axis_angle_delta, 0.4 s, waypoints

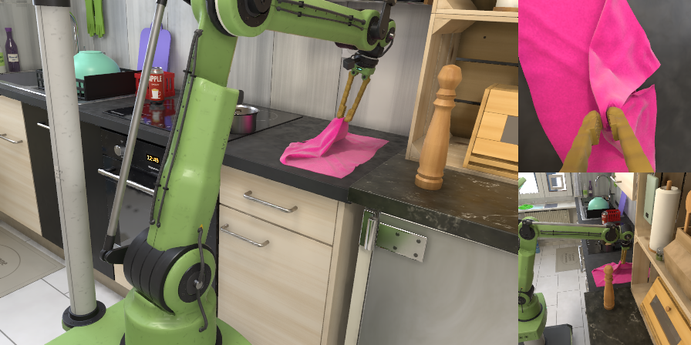R 753 0 1018, 0 24 -97, 0 97 24, 8. Camera -431 -527 1312, 76 54 -36, 59 -81 5

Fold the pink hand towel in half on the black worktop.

position: 0.1 -3.4 -4.3; rotation: -1.00 0.05 0.00 6.9; gripper: 0.8
